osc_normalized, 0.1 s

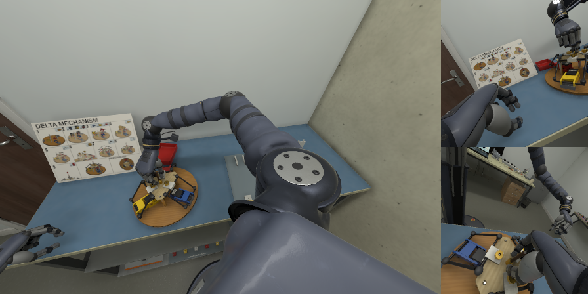R 494 -194 133, -10 -2 -99, -27 96 1, 8, tips 15 30 125, 15 63 125, 6 43 74, -10 41 66, -21 39 59. L 612 144 101, -1 -47 -88, -68 65 -34, 16, tips 15 -31 124, 24 -62 125, 6 -63 125, -10 -40 66, -21 -39 59. Base. Head -55 46. Camera 97 -67 663, 40 -57 -72, -82 -57 0

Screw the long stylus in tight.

[0.000, 0.000, 0.000, 0.001, -0.001, 0.304, 0.82, 0.000, 0.000, 0.000, 0.000, 0.000, 0.000, 0.000, 0.000, 0.000, 0.000, 0.000, 0.000, 0.000, 0.000, 0.000, 0.000, 0.000, 0.000, 0.000, 0.000, 0.000, 0.65, 0.000, 0.000, 0.000, 0.000, 0.000, 0.000, 0.000, 0.000, 0.000, 0.000, 0.000, 0.000, 0.000, 0.000, 0.000, 0.000, 0.000, 0.000, 0.000, 0.000]
